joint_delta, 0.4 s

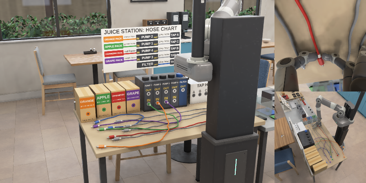R joints 44 68 1 118 27 -16 -53, 339 -288 804, 2 -13 -99, 99 -16 5, 10, tips 0 -19 157, 30 121 160, 0 14 159, -30 124 158. Torso joints 980. Base. Camera -1181 764 1508, 92 -28 -29, -30 -96 -2

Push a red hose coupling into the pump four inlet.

R501501501500500498501490t500516491i500490508m500474483r500487510 B500500500
